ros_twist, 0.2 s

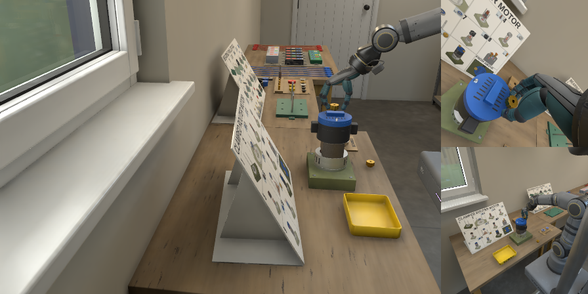R 442 -35 206, -1 0 -100, 99 -15 -1, 30, tips 13 18 105, 18 60 105, 3 61 106. Base. Camera 572 1120 575, 16 -90 -40, -99 -17 -1

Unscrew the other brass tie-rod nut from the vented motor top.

twist: {linear: {x: 0.002, y: 0.000, z: -0.004}, angular: {x: 0.01, y: -0.01, z: -1.67}}
gripper: {position: 0.030}
thumb: {thumb_x: 0.000, thumb_y: 0.000, thumb_z: 0.000}
index: {index_x: 0.000, index_y: 0.000, index_z: 0.000}
middle: {middle_x: 0.000, middle_y: 0.000, middle_z: 0.000}
cmd_vel: {linear: {x: 0.000, y: 0.000}, angular: {z: 0.00}}
